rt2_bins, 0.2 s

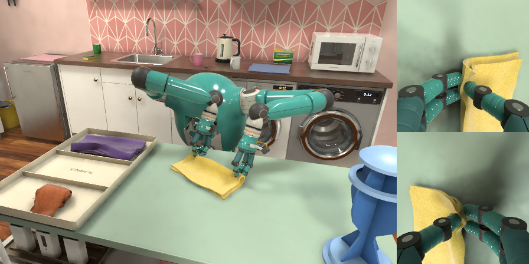R 416 62 836, 35 -19 -92, -81 43 -40, 2, tips 0 -10 144, 12 8 145, -12 9 146. L 517 250 835, 35 -19 -92, 81 -44 40, 1, tips 0 9 143, 12 -8 145, -12 -9 146. Base. Camera 1433 367 1408, -88 -26 -41, -29 96 1

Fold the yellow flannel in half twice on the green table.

0 123 131 129 128 128 128 225 128 115 133 128 139 131 128 139 131 124 131 129 128 128 128 225 128 141 133 128 117 132 128 117 132 128 128 128
